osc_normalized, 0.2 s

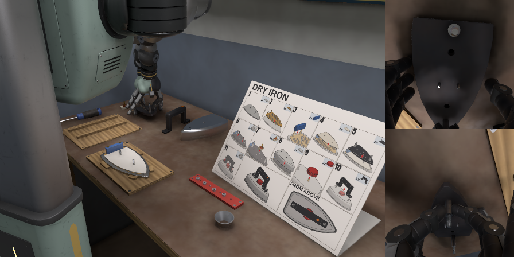R 586 108 56, 18 16 -97, -66 76 0, 4, tips 0 -13 144, 23 88 141, 0 9 146, -23 88 141. L 639 151 24, -12 -10 -99, 66 -75 0, 96, tips 0 57 145, 23 -57 147, 0 -56 146, -23 -57 147. Base. Camera -493 -552 550, 83 36 -43, 39 -92 -1

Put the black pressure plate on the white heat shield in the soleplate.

[0.000, 0.000, 0.000, 0.000, 0.000, 0.000, 1.00, 0.000, 0.000, 0.000, 0.000, 0.000, 0.000, 0.000, 0.000, 0.000, 0.000, 0.000, 0.000, 0.000, 0.000, 0.000, 0.000, 0.000, 0.000, -0.36, 0.000, 0.000, 0.000, 0.000, 0.016, 0.000, 0.000, 0.025, 0.000, 0.000, 0.022, 0.000, 0.000, 0.000, 0.000]
